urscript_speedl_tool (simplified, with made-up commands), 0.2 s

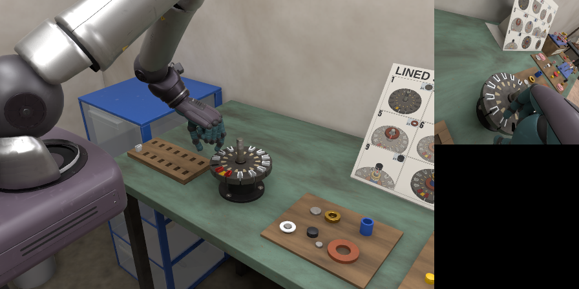R -48 480 858, 1 100 -1, 98 -1 -22, 16, tips 15 25 124, 15 69 125, 6 44 66, -10 42 59, -22 41 53. Base. Camera 592, -3 48 87, 100 6 0

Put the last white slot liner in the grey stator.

speedl(in_tool([0.123, -0.215, -0.004, -0.01, 0.00, -0.95]), a=5)
rq_move(212)
set_thumb([0.000, 0.006, 0.000])
set_index([0.001, -0.005, 0.001])
set_middle([0.000, -0.001, 0.008])
set_ring([0.000, -0.004, 0.009])
set_little([0.000, -0.004, 0.007])
set_base([0.000, 0.000, 0.00])
